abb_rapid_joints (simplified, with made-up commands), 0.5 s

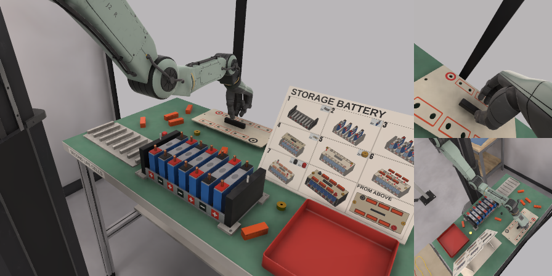R joints -67 31 58 -5 -53 8, 355 648 932, -1 -1 -100, 50 87 -1, 26, tips 20 36 148, 30 81 150, 8 81 149, -14 49 79. Torso joints 821. Base. Camera 418 -408 1414, -15 86 -49, 98 18 2
MoveAbsJ [-66.5,30.8,58.3,-4.7,-52.8,8.1], v10, fine, tool0;
g_MoveTo 25.8;
Set_thumb [20.0,36.1,148.1];
Set_index [30.3,80.9,149.5];
Set_middle [8.1,81.1,149.3];
Set_ring [-13.5,48.6,78.7];
Set_torso [820.9];
Set_base [0.0,0.0,0.0];

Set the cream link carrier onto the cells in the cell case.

MoveAbsJ [-66.6,30.6,56.9,-4.9,-50.9,8.4], v30, fine, tool0;
g_MoveTo 31.4;
Set_thumb [19.9,31.2,148.9];
Set_index [30.8,82.4,150.0];
Set_middle [7.8,81.6,149.6];
Set_ring [-13.5,48.6,80.4];
Set_base [0.1,0.0,0.0];
